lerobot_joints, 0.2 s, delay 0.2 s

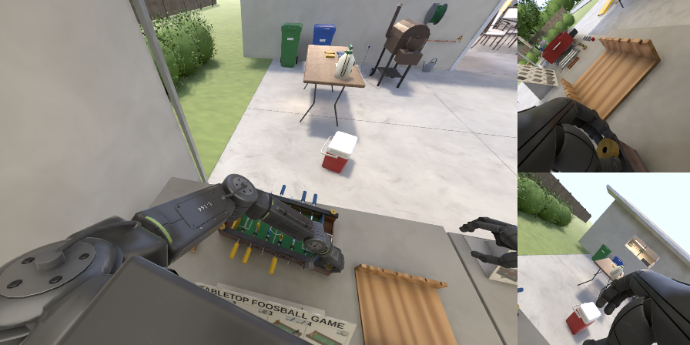R joints 62 108 -79 130 72 -12 15, 427 -363 435, 38 14 -91, 86 32 41, 38, tips 12 14 105, 20 64 105, 5 65 105, -8 34 56, -18 33 50. L joints 60 -1 -117 68 79 -20 -15, 376 -155 104, 0 0 -100, -2 100 0, 19, tips 13 -24 104, 20 -55 105, 5 -57 105, -9 -35 49, -18 -35 44. Torso joints 932. Base. Camera 126 25 820, 62 24 -75, 36 -93 0
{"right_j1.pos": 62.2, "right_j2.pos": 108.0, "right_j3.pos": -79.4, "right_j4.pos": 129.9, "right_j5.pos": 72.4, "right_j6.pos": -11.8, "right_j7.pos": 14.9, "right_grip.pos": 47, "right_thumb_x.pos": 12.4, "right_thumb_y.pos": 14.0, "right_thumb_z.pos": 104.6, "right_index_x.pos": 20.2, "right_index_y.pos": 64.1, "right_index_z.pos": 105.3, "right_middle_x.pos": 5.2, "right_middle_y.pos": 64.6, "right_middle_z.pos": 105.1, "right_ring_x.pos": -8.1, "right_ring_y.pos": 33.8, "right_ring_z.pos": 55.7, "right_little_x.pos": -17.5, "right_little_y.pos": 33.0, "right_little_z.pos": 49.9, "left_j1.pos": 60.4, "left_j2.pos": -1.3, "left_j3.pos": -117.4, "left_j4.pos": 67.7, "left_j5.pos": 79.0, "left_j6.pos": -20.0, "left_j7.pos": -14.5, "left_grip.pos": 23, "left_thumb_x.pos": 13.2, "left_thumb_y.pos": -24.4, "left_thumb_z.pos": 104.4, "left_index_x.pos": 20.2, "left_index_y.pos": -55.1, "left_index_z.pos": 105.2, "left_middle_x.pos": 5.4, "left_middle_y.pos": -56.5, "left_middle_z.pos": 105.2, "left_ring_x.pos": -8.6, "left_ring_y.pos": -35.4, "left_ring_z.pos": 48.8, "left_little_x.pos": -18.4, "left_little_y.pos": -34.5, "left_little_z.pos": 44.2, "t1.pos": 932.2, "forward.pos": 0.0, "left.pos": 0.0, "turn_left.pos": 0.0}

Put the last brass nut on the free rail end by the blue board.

{"right_j1.pos": 62.3, "right_j2.pos": 107.9, "right_j3.pos": -79.5, "right_j4.pos": 129.9, "right_j5.pos": 72.3, "right_j6.pos": -11.7, "right_j7.pos": 15.0, "right_grip.pos": 46, "right_thumb_x.pos": 12.5, "right_thumb_y.pos": 13.7, "right_thumb_z.pos": 104.6, "right_index_x.pos": 20.2, "right_index_y.pos": 64.2, "right_index_z.pos": 105.3, "right_middle_x.pos": 4.9, "right_middle_y.pos": 64.0, "right_middle_z.pos": 105.0, "right_ring_x.pos": -8.1, "right_ring_y.pos": 33.8, "right_ring_z.pos": 55.2, "right_little_x.pos": -17.4, "right_little_y.pos": 33.0, "right_little_z.pos": 50.0, "left_j1.pos": 59.9, "left_j2.pos": -1.3, "left_j3.pos": -116.7, "left_j4.pos": 67.4, "left_j5.pos": 78.6, "left_j6.pos": -20.5, "left_j7.pos": -14.8, "left_grip.pos": 24, "left_thumb_x.pos": 13.2, "left_thumb_y.pos": -23.3, "left_thumb_z.pos": 104.0, "left_index_x.pos": 19.4, "left_index_y.pos": -55.8, "left_index_z.pos": 104.8, "left_middle_x.pos": 5.5, "left_middle_y.pos": -57.3, "left_middle_z.pos": 105.2, "left_ring_x.pos": -8.7, "left_ring_y.pos": -35.4, "left_ring_z.pos": 49.0, "left_little_x.pos": -18.0, "left_little_y.pos": -33.3, "left_little_z.pos": 45.7, "t1.pos": 932.7, "forward.pos": 0.0, "left.pos": 0.2, "turn_left.pos": 0.0}
